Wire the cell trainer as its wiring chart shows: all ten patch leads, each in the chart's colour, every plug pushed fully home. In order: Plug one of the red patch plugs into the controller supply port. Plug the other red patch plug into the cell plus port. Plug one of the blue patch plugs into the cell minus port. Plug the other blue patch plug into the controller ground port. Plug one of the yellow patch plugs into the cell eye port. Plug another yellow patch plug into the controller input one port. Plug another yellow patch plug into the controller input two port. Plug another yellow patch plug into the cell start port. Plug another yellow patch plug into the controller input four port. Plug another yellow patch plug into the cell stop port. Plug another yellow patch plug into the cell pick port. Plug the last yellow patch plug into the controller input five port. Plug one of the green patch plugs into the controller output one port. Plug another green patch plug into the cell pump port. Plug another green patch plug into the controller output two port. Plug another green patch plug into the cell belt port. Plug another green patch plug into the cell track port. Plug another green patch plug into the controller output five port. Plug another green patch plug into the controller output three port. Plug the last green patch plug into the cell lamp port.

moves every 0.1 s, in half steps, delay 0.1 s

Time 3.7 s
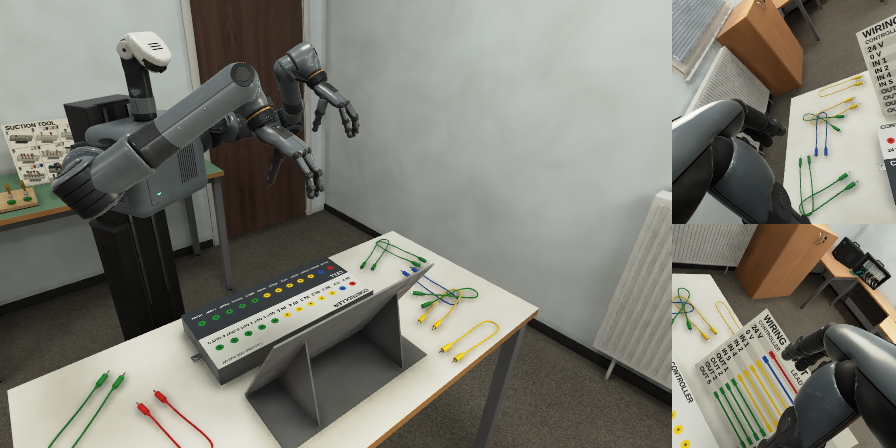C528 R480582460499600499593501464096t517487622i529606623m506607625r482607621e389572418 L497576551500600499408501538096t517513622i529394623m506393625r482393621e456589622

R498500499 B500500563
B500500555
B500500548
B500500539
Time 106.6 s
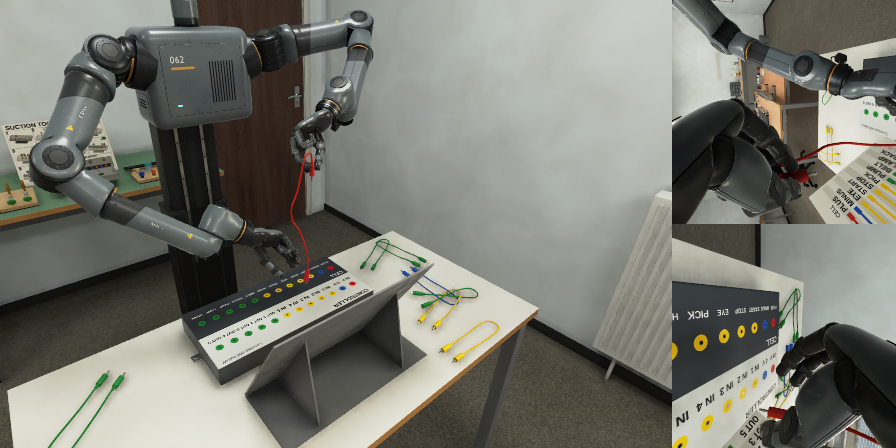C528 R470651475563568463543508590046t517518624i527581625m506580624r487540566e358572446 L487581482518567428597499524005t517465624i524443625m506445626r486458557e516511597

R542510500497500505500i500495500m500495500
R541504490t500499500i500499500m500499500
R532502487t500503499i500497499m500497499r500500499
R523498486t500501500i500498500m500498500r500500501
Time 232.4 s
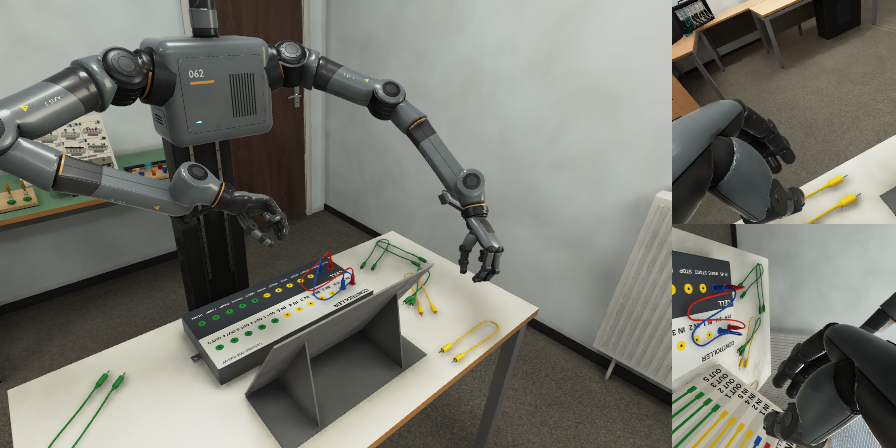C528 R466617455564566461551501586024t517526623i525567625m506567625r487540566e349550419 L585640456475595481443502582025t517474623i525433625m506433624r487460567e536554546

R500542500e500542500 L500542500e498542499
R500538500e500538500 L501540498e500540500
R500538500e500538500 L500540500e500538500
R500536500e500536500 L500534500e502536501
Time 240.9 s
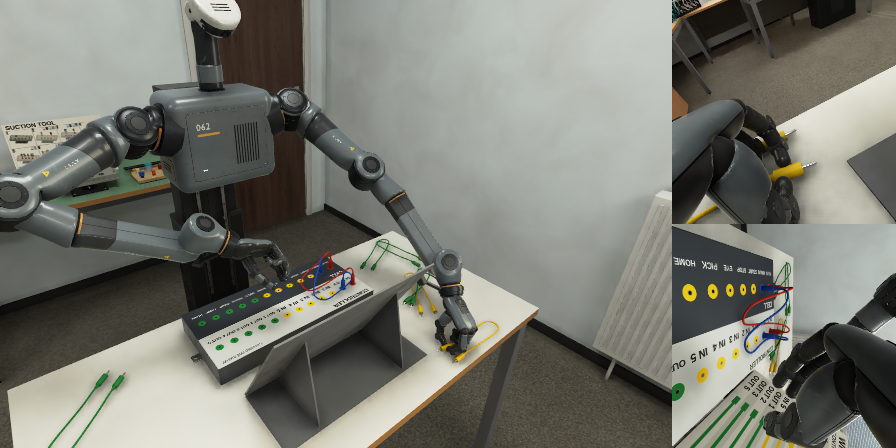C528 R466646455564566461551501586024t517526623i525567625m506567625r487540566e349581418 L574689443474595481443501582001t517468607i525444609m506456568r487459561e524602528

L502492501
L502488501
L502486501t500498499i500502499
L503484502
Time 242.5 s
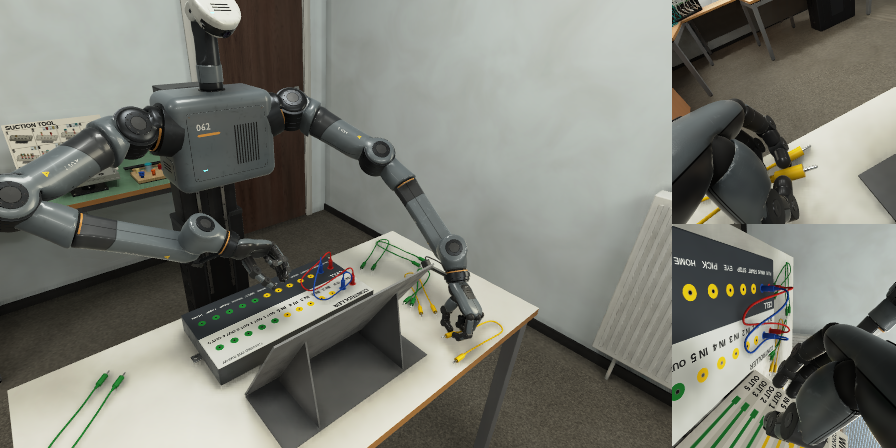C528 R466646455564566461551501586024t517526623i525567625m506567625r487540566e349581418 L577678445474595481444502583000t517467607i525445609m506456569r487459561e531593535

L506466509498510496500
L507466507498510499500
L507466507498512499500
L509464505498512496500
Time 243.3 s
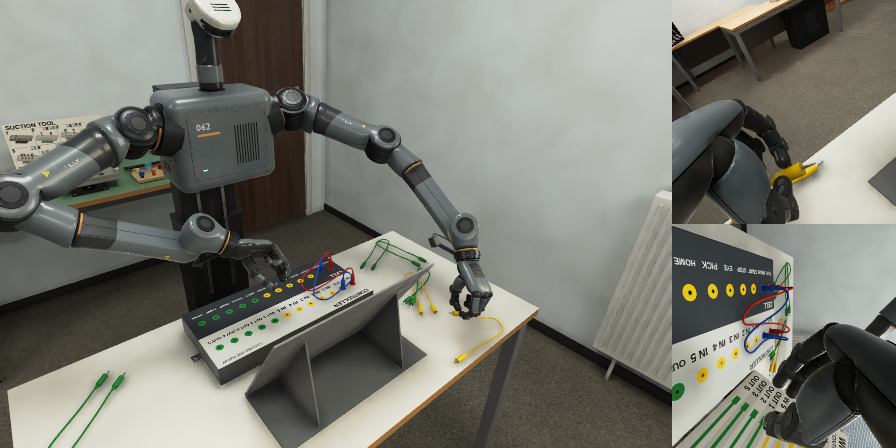C528 R466646455564566461551501586024t517526623i525567625m506567625r487540566e349581418 L580664448477596482459507591000t517467607i525445609m506456569r487459561e535585541

L509466505498510499500
L507468507497510498500
L503474507499508497500
L502482504499506497500
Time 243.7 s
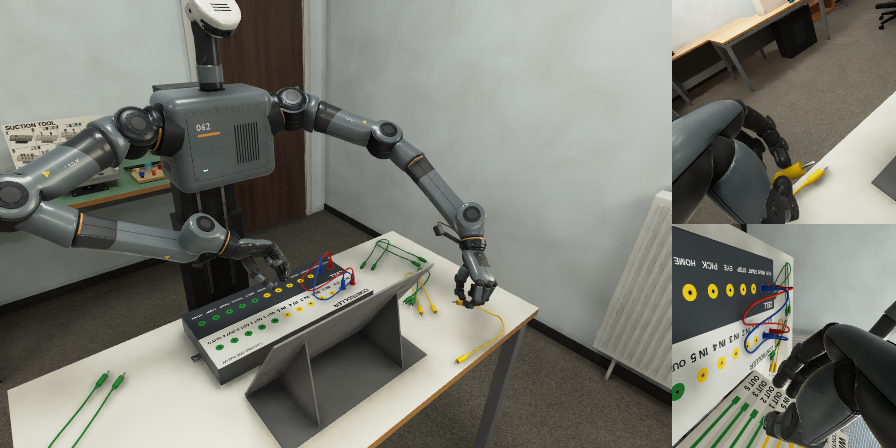C528 R466646455564566461551501586024t517526623i525567625m506567625r487540566e349581418 L582657450477596482466509594000t517467607i525445609m506456569r487459561e536582543

L502488504498504499500
L501494503
hold
hold
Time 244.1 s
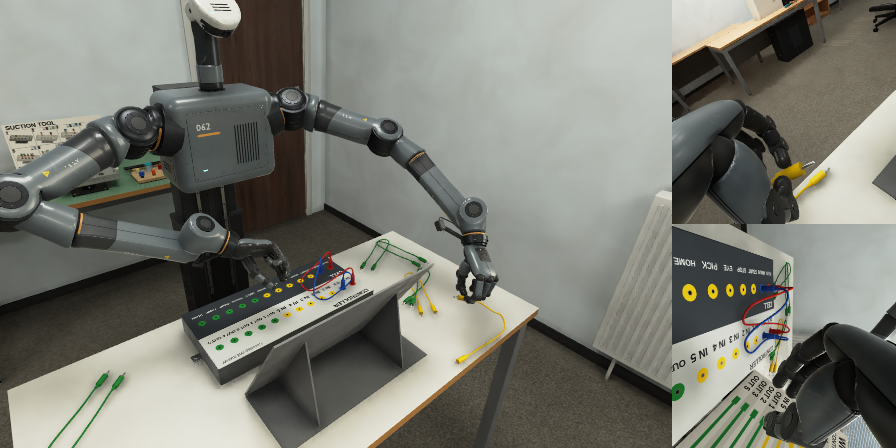C528 R466646455564566461551501586024t517526623i525567625m506567625r487540566e349581418 L582654450477596482468510594000t517467607i525445609m506456569r487459561e537581544

hold
L501486503498504499500
L501470506496508500500
L503456507494510499500
L502450508494512499500
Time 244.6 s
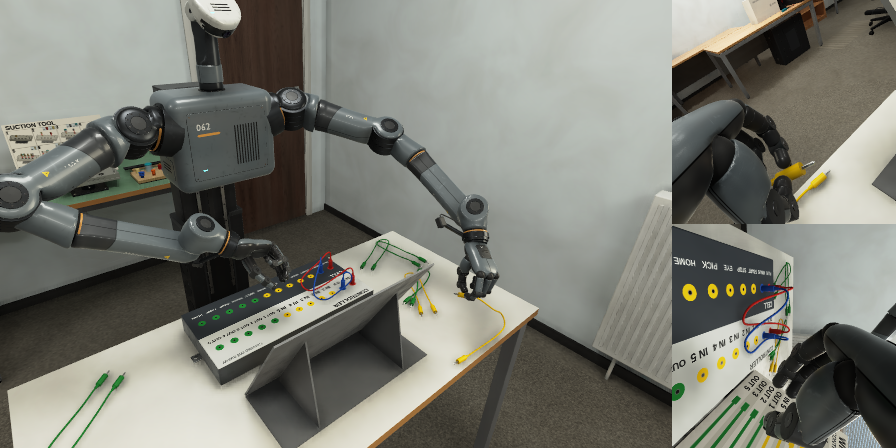C528 R466646455564566461551501586024t517526623i525567625m506567625r487540566e349581418 L583651451477596481471512595000t517467607i525445609m506456569r487459561e537579545

L501448510491512499500
L500446507491512499500
L500444507491512499500
L501442506491514499500
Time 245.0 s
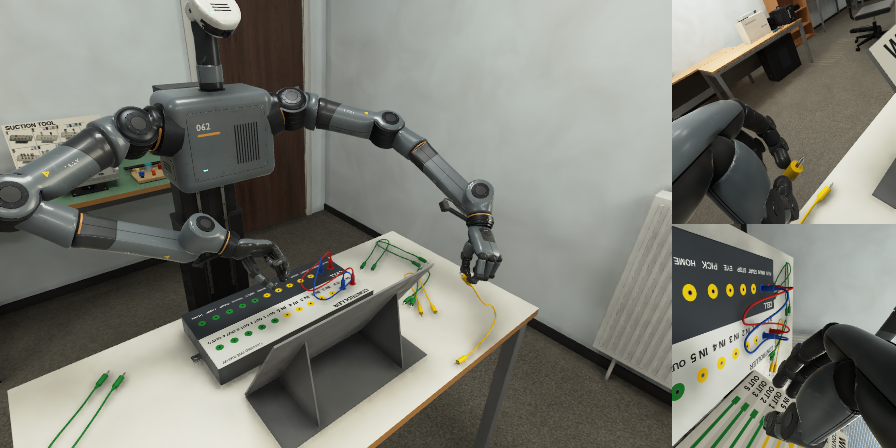C528 R466646455564566461551501586024t517526623i525567625m506567625r487540566e349581418 L583641453477595478480517596000t517467607i525445609m506456569r487459561e538575549

L500444507494514499500
L499446506494512499500
L498446508491512499500
L496446507491514499500
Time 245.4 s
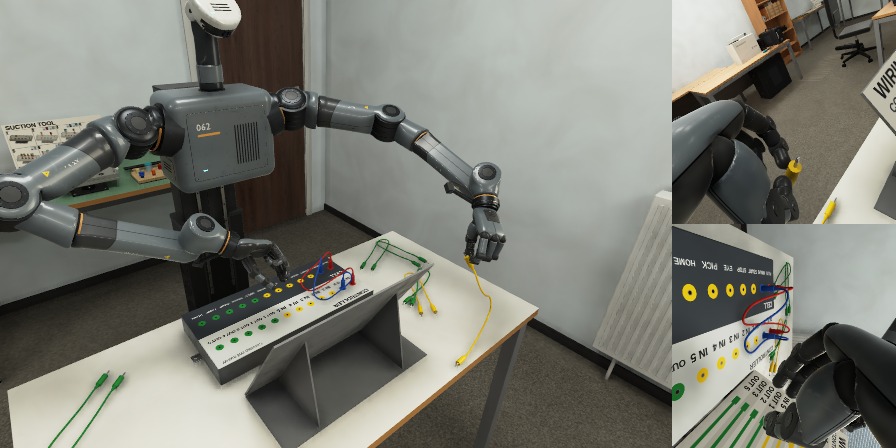C528 R466646455564566461551501586024t517526623i525567625m506567625r487540566e349581418 L583628454476594475489523597000t517467607i525445608m506456569r487459561e539571552

L497446505490514501500
L498448503489514503500i500502500
L499448506489516503500
L499448506490516501500t500496501i500503501m500500506r500501506
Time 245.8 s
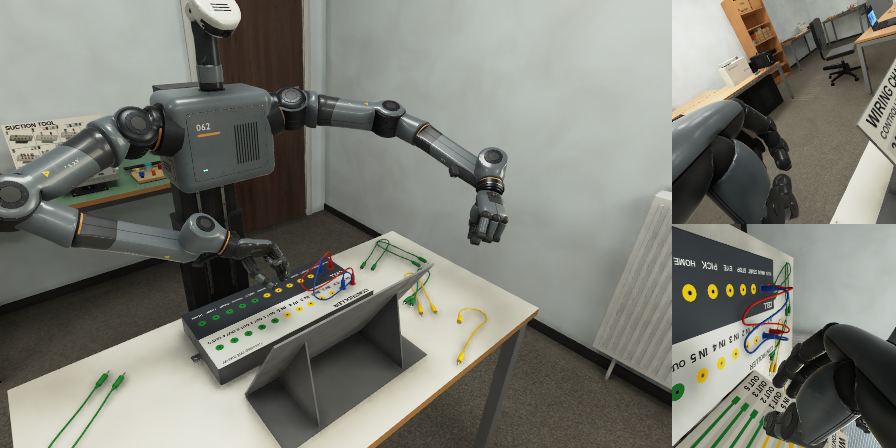C528 R466646455564566461551501586024t517526623i525567625m506567625r487540566e349581418 L583617455473592470499531595000t517465607i525447608m506456569r487459561e539569553

L497448505490514501500
L495448504487514502500t500496501
L493446503487516502500t500496500
L493448503489516503500t500496500
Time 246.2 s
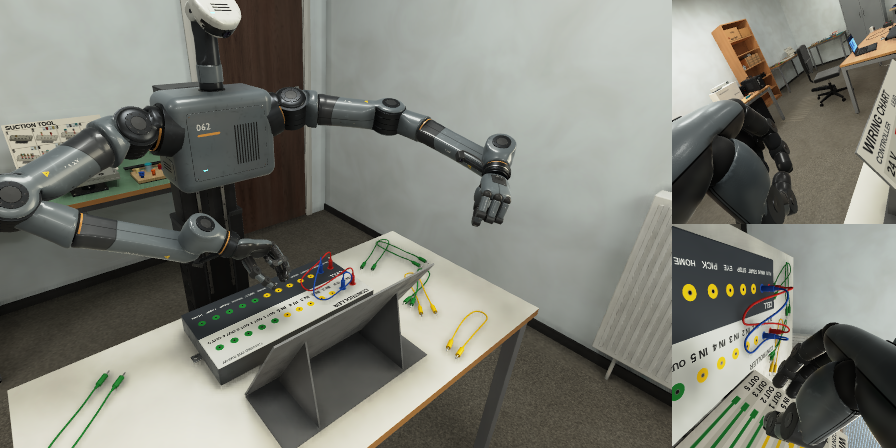C528 R466646455564566461551501586024t517526623i525567625m506567625r487540566e349581418 L582605456469589466510539592000t517462608i524449609m506456575r487460566e539567552

L496448502489514503500t501498499i500503499m500500499r500500499
L496448502490514501500t501497498i500505498m500500497r500500497
L494454501492512502500
L493460500492510502500m500500497r500500497
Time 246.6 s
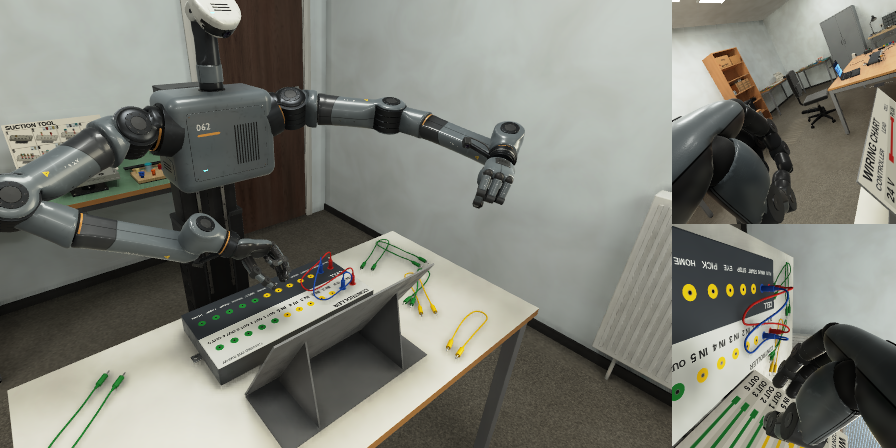C528 R466646455564566461551501586024t517526623i525567625m506567625r487540566e349581418 L581595457465586463518546587000t517460608i524449609m506456574r487460566e539566549

L494470501493510500500t501496498m500500497r500500497
L497480501m500500497r500500497
L498490499499502502500m500500497r500500497
Lm500500497r500499497
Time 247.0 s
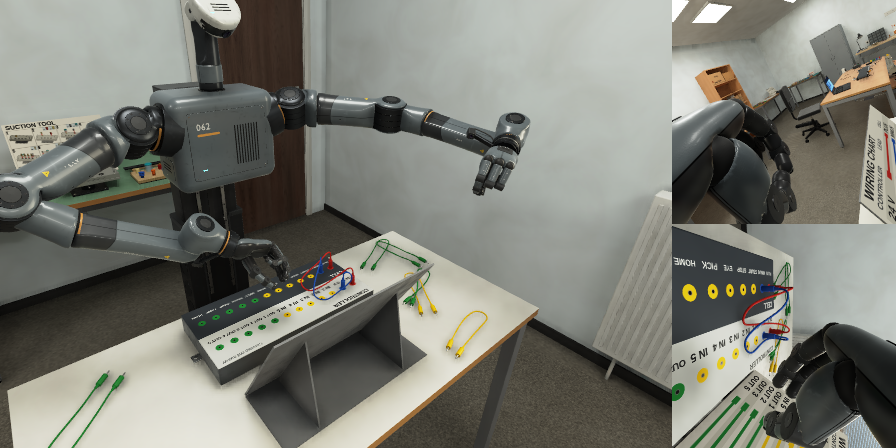C528 R466646455564566461551501586024t517526623i525567625m506567625r487540566e349581418 L580587457461583461525550583000t517461608i524450609m506456570r487460562e539564547

Lm500500497
Lm500500497
Lt501497499i500503498r500499499
L502510501502492501500t501496498
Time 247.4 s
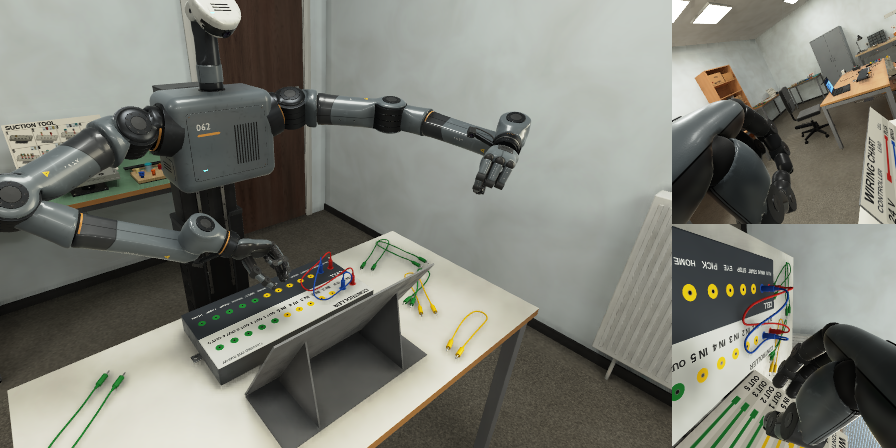C528 R466646455564566461551501586024t517526623i525567625m506567625r487540566e349581418 L580587457460583461524551583000t517461608i524450609m506456566r487459559e539564546

L505522503505484503500
L507534504509476505500t501498499i500501499m500500503r500500502
L509544505512470507500t500499499i500498499m500500506r500501505
L507548504512468507500t500504500i501493500m500501508r500502507
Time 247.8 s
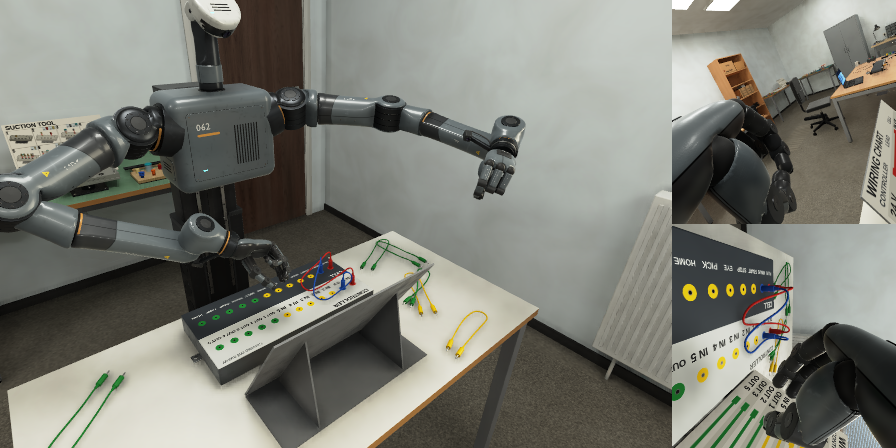C528 R466646455564566461551501586024t517526623i525567625m506567625r487540566e349581418 L581591457463584460514548587000t517461607i524450609m506456566r487458558e540565552

L506550501513468506500t500501500i500496500m500500506r500501507
L504552500513468506500t500504500i500495500m500500504
L503556499512468507500r500500502
L503558499510468506500t500504500i500496500
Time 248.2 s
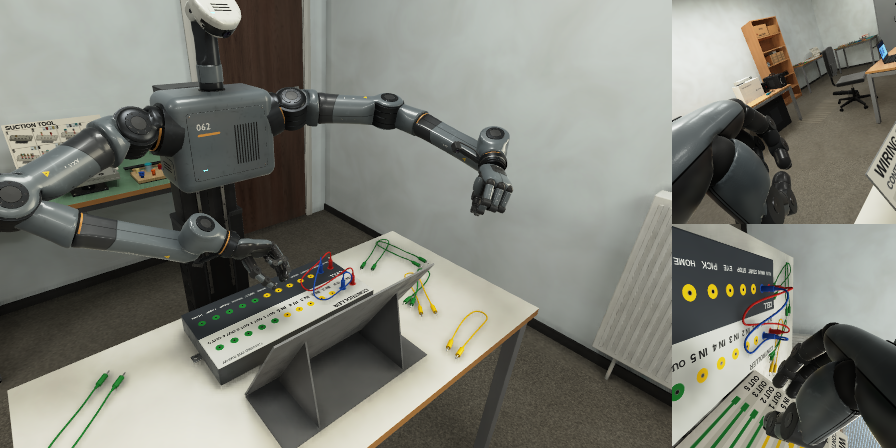C528 R466646455564566461551501586024t517526623i525567625m506567625r487540566e349581418 L582600458467586460493540591000t517463607i525445609m506457573r487460566e539565561

L504558498511468505500
L504560498513468506500t500503500i500498500
L501560498512468507500i500498500
L502562497512468507500t500502500
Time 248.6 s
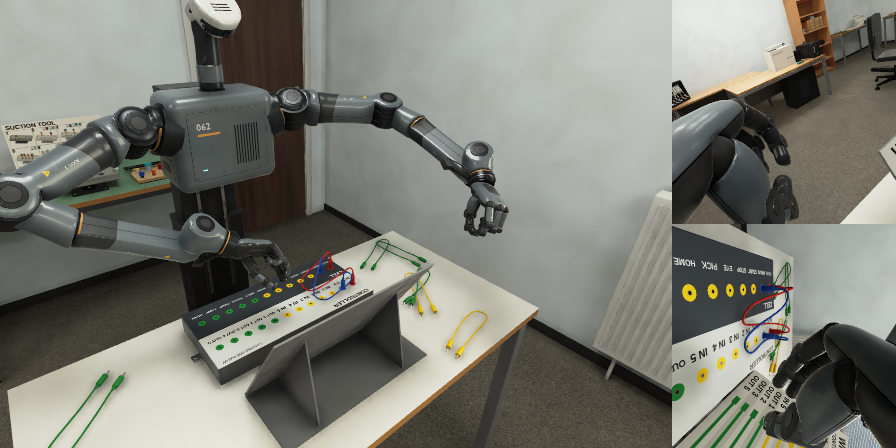C528 R466646455564566461551501586024t517526623i525567625m506567625r487540566e349581418 L583615457473588461466530589001t517467607i525441609m506456575r487460567e538565565

L503564495513468506500t500502500i500498500
L503566495513468506500
L501566494511468505500t500502500i500498500
L500570493513468506500
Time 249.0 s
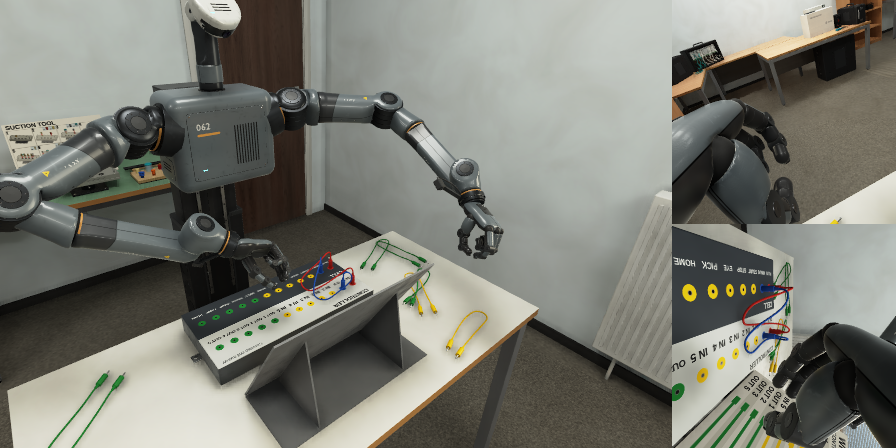C528 R466646455564566461551501586024t517526623i525567625m506567625r487540566e349581418 L583629456478590463444519580005t517469607i525439609m506456575r487460567e538565564

L500572493512468507500t500502500i500498500
Re500500500 L498574492512468507500e504472439
L496578491513468506500t500502500i500498500
L495580490514466504500
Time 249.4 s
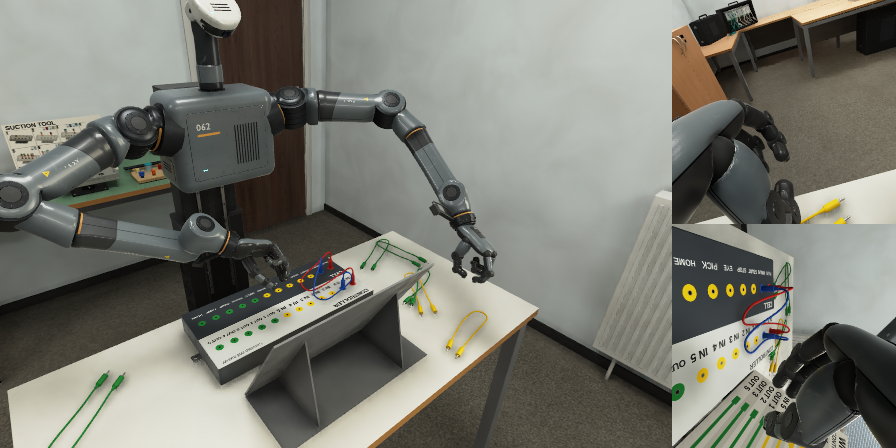C528 R466646455564566461551501586024t517526623i525567625m506567625r487540566e349581418 L583645454481592466425509566008t517471607i525436609m506456575r487460567e540562554

L491584488513466506500t500502500i500498500
L491584488513468506500e486508412
L490582489513468506500t500502500i500498500
Re502500501 L490578494514472504500e480528429
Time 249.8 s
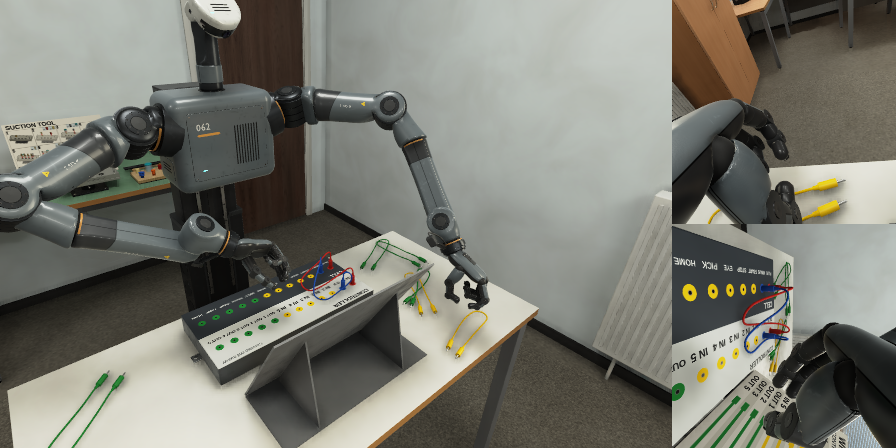C528 R466646455564566461551501586024t517526623i525567625m506567625r487540566e349581418 L582663451484594470411500546011t517473607i526434609m506456575r487460567e538561536

L489564491510476504500t500502501i500498500
L487554494508482502500
L493536493504488500500e486526473
L495518497
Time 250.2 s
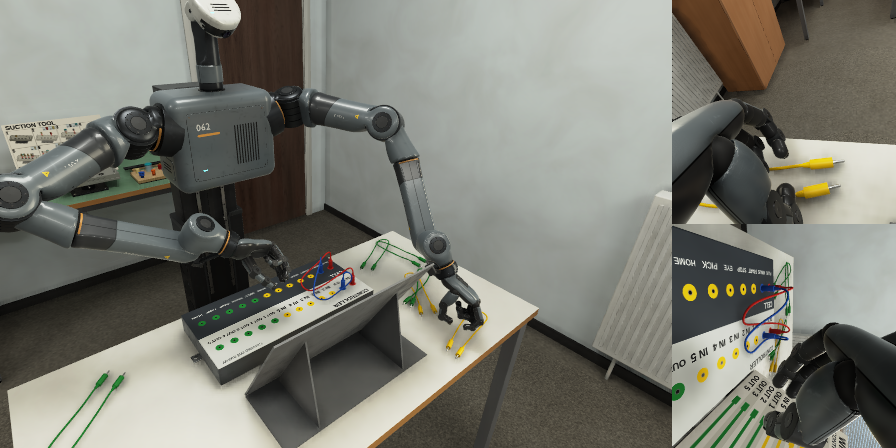C528 R466646455564566461551501586024t517526623i525567625m506567625r487540566e349581418 L580677449486596474404494529014t517475608i526432609m506456575r487460567e534567523

L496508500502498501500
hold
hold
L498502496t501497500i500503500
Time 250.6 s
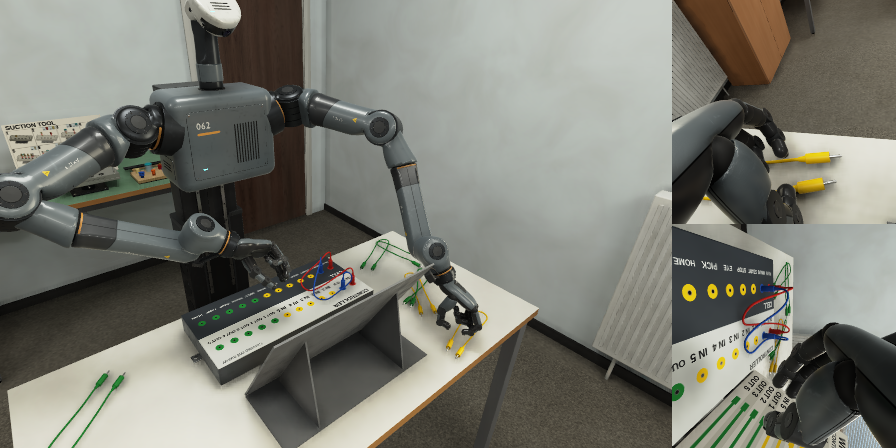C528 R466646455564566461551501586024t517526623i525567625m506567625r487540566e349581419 L579680449486596475404493526014t517475608i526432609m506456575r487460567e533569521

L495506492t501498499i500501499e501512503
L491512492500502500500t501496499i500503499m500500498r500500497
L491516492t500501500i500501500m500499500r500500499
L492518490500502500500t500499500i500502500m500500499
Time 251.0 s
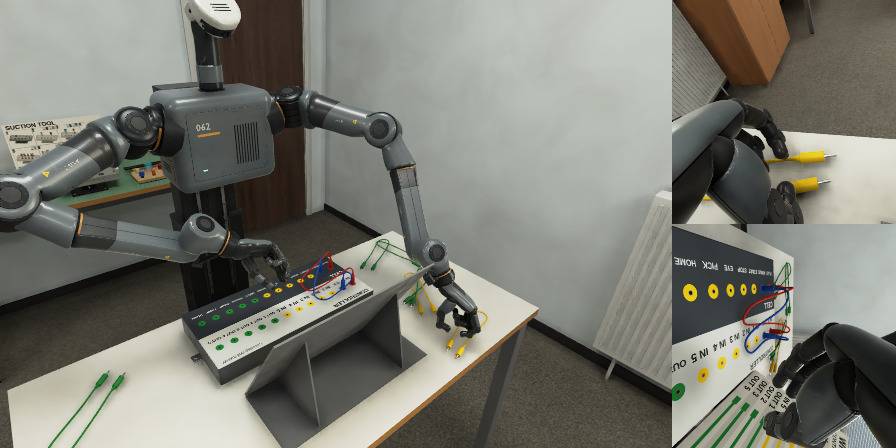C528 R466646455564566461551501586024t517526623i525567625m506567625r487540566e349581418 L578681447486596476404492527011t518472607i526434608m506456574r487460566e533571521

L494522494t500498499i500503499m500500497r500500498e496528502
L497524498t500501500i500500501m500500501r500500501
L500524500t500499500i500502500m500500501r500500501
L500520500t500500501i500500501m500500503r500500502
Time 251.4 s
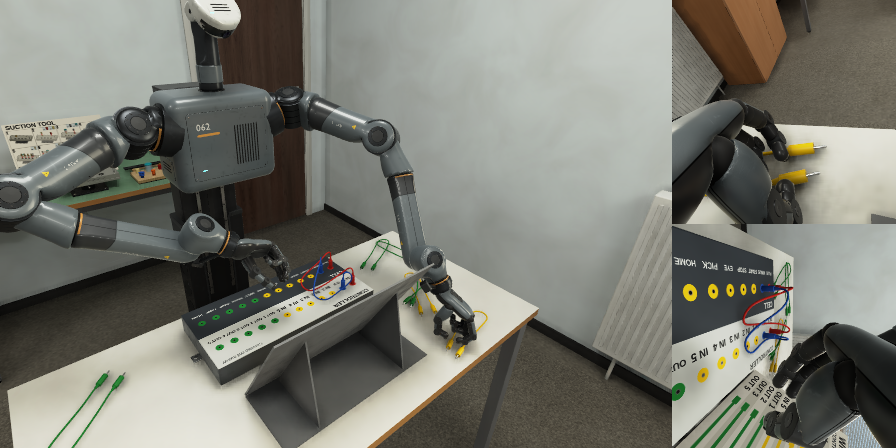C528 R466646455564566461551501586024t517526623i525567625m506567625r487540566e349581418 L577686446485596476404492527008t518471607i525436608m506456572r487460565e532576521

L502516501t500498500i500502500m500500501e498524508
L500512500t499500500i500499500
L497512501i500498501
L497510498t500501500
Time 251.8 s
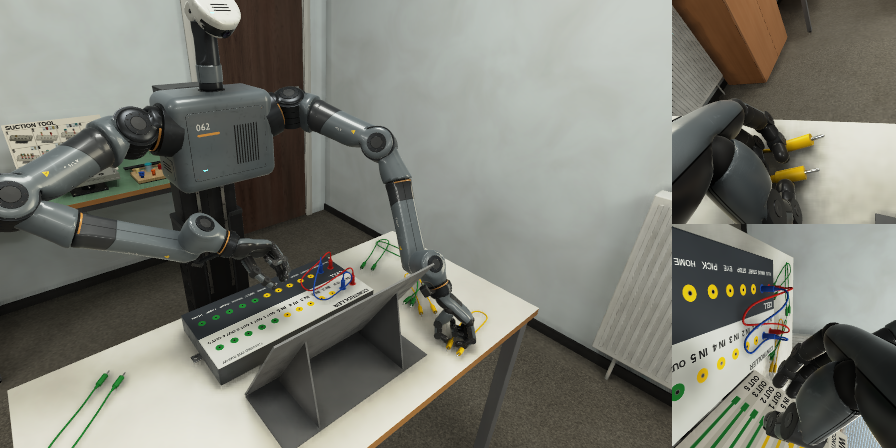C528 R465646455564566461551501586024t517526623i525567625m506567625r487540566e349581418 L578689446486596475404493527007t517471607i525438608m506456575r487460566e531580522

hold
Li500497502
hold
hold
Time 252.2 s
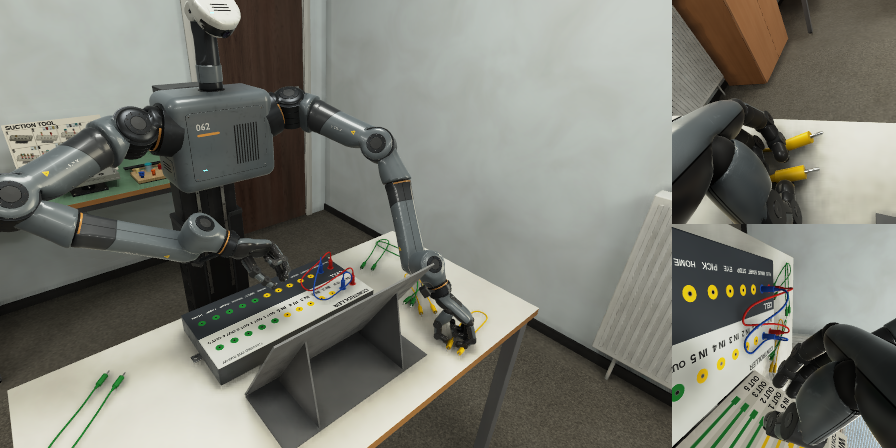C528 R465646455564566461551501586024t517526623i525567625m506567625r487540566e349581418 L578689446487596475404494527008t517472607i525438608m506456575r487460567e531581522

Li500498502
Lt500497500i500501501
Lt500495500i500504500
Li500505500
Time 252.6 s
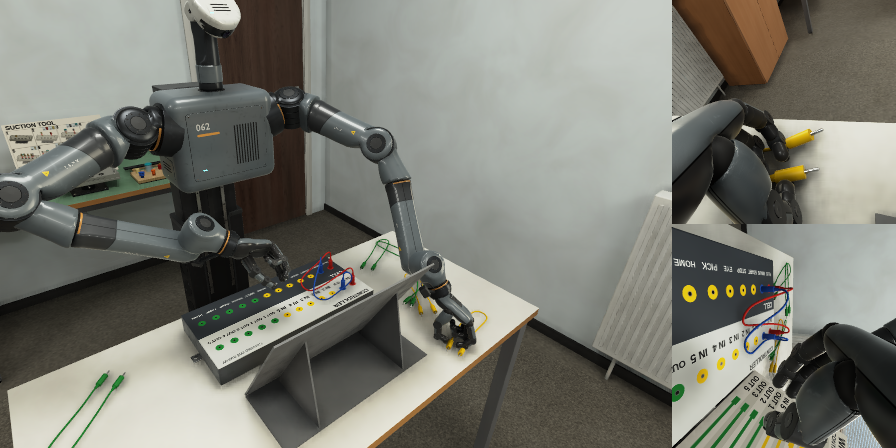C528 R465646455564566461551501586024t517526623i525567625m506567625r487540566e349581418 L578689446487596475404494527009t517471607i525436609m506456575r487460567e531581522

Li500505500
Lt500498500i500504500
Li500504500
Lt500497500i500504500
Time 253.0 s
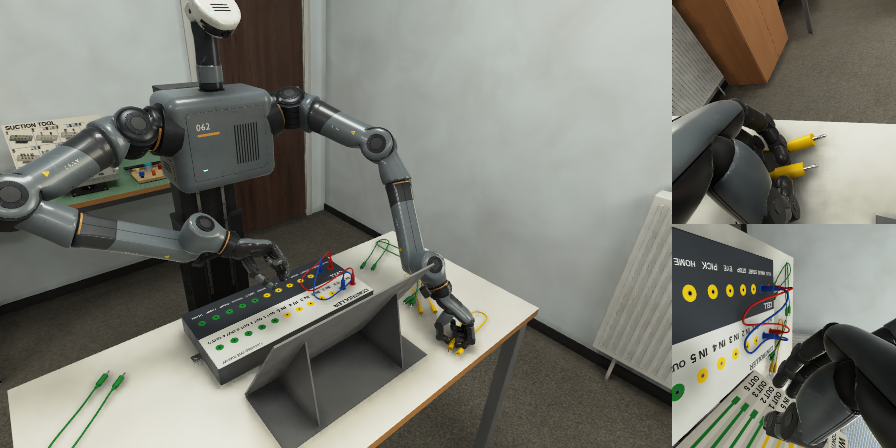C528 R466646455564566461551501586024t517526623i525567625m506567625r487540566e349581418 L578689446487596475404493527001t517467607i525442608m506456575r487460567e531581522

Lt500500499i500501500
Lt501497498i500504498m500500497r500500497
L496508500502502501500t501496498
L496508500m500500497r500500497
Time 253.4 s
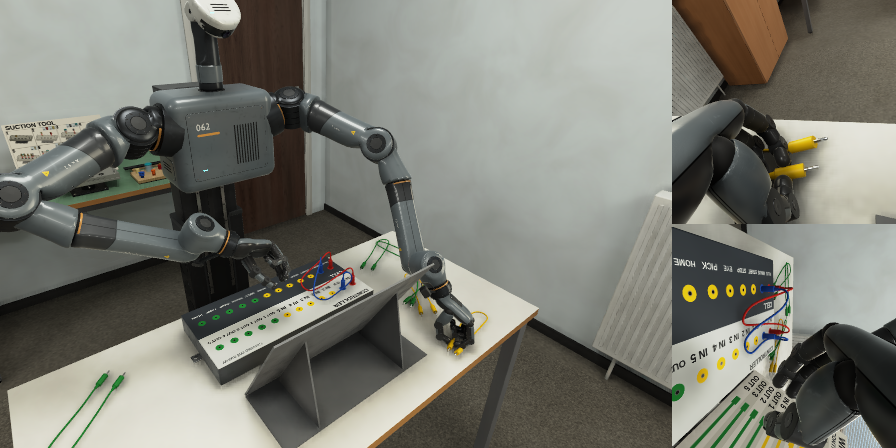C528 R466646455564566461551501586024t517526623i525567625m506567625r487540566e349581418 L578689446486596475404493527000t517466607i525443608m506456574r487460566e531581522

Lm500500497r500500497
Lm500500497r500500497
Lm500500497r500500497
hold
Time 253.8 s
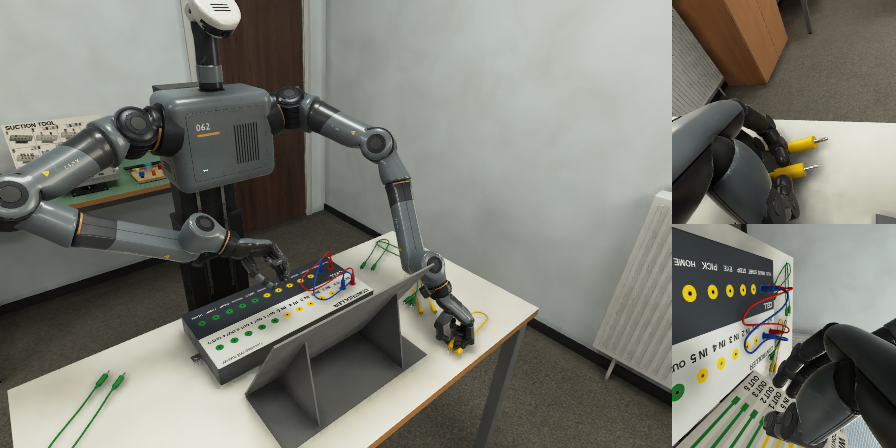C528 R466646455564566461551501586024t517526623i525567625m506567625r487540566e349581418 L578689446487596475404494527000t517466607i525444608m506456570r487460562e531581522

Lm500500497r500499498
hold
hold
L494506501m500499498r500499499e500504507
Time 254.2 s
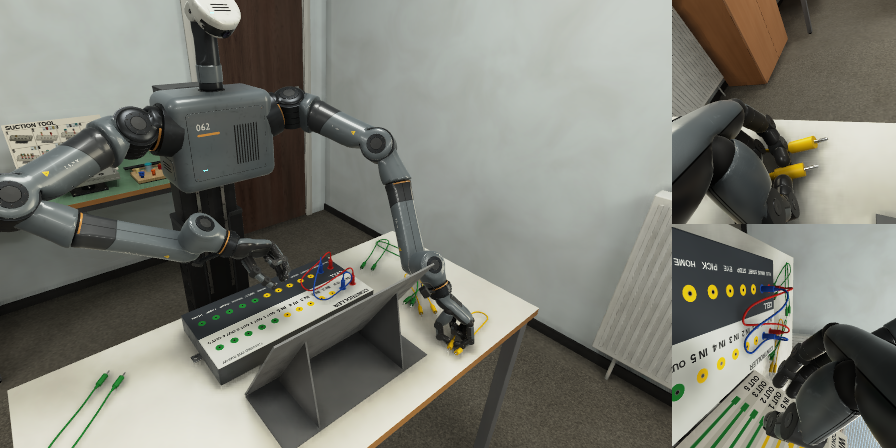C528 R466646455564566461551501586024t517526623i525567625m506567625r487540566e349581418 L578689446487596475404494527000t517466607i525444608m506456566r487459559e531581522

L492504505
L490504513
L487502518e512498526
L488502523
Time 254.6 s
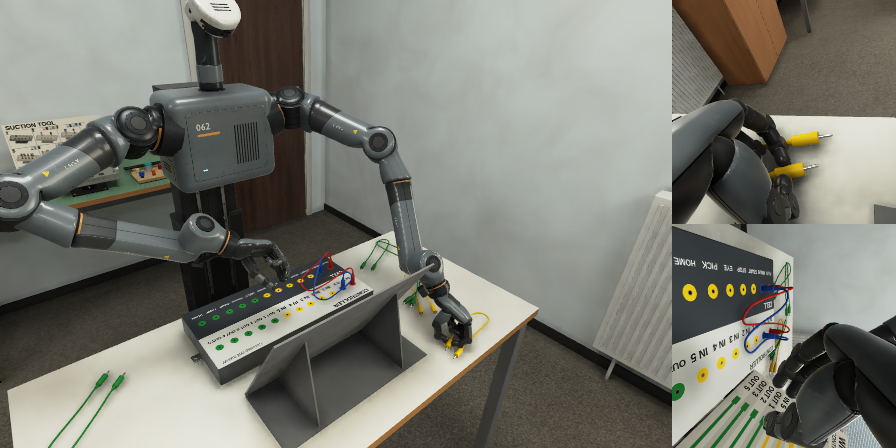C528 R466646455564566461551501586024t517526623i525567625m506567625r487540566e349581418 L576689447486596476404493528000t518466607i525443608m506455565r487458558e532581524

L489500521
L494502513e504506521
L497504505t500497499i500503499
L498506503m500501501
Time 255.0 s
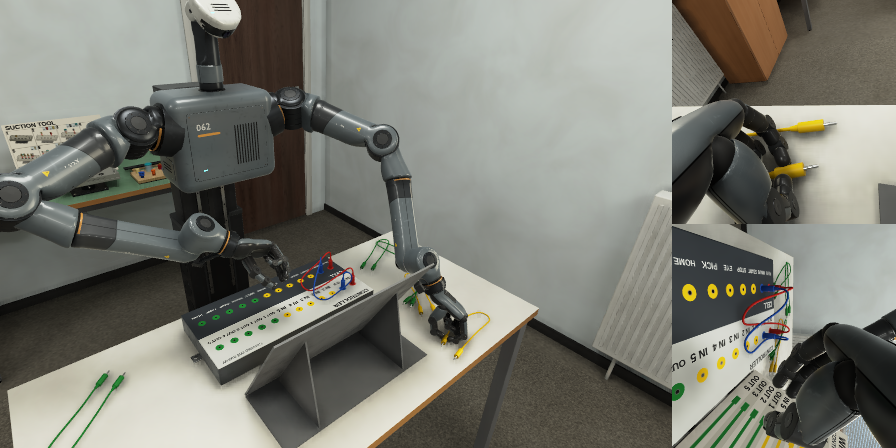C528 R466646455564566461551501586024t517526623i525567625m506567625r487540566e349581418 L575689451486596476404493527000t518466607i525443609m506455565r487458558e534581530

L499508502
hold
hold
L501504506
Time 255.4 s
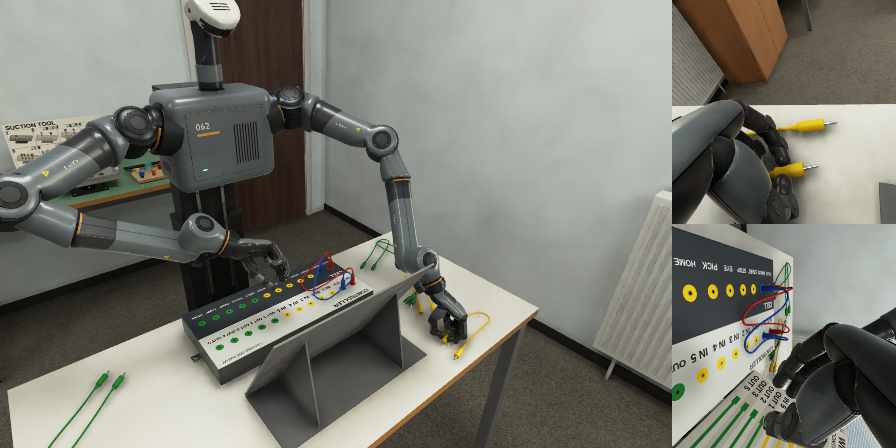C528 R465646455564566461551501586024t517526623i525567625m506567625r487540566e349581419 L575689451486596476404493528000t517466607i525444608m506456566r487458558e534582530

L506504509504502498500
L512502515508502495500
L516502517508502495500
L517502518509502494500
